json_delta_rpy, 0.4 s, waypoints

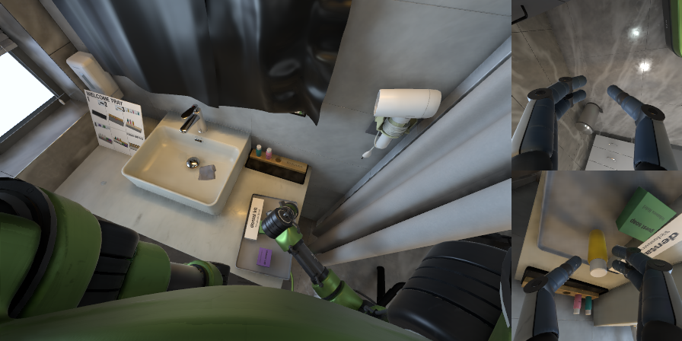R 365 -66 872, 32 18 -93, -50 86 0, 44, tips 0 -31 146, 12 30 146, -12 30 147. L 47 479 743, 0 34 -94, -51 -81 -30, 30, tips 0 24 145, 12 -23 146, -12 -23 146. Base. Camera 97 7 1692, 49 5 -87, 9 -100 0

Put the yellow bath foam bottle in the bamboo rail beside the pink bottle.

{"right": {"position": {"x": 2.1, "y": 1.5, "z": -5.7}, "rotation": {"roll": 0.0, "pitch": -0.1, "yaw": 0.0}, "thumb": {"thumb_x": 0.0, "thumb_y": -0.2, "thumb_z": 0.0}, "index": {"index_x": 0.0, "index_y": 0.2, "index_z": 0.0}, "middle": {"middle_x": 0.0, "middle_y": 0.2, "middle_z": 0.0}}, "left": {"position": {"x": -0.2, "y": -0.1, "z": 0.0}, "grip": 0.23, "thumb": {"thumb_x": 0.0, "thumb_y": -0.3, "thumb_z": -0.3}, "index": {"index_x": 0.0, "index_y": 0.3, "index_z": -0.5}, "middle": {"middle_x": 0.0, "middle_y": 0.1, "middle_z": 0.1}}, "base": {"forward": 0.0, "left": -0.1, "turn_left": 0.0}}
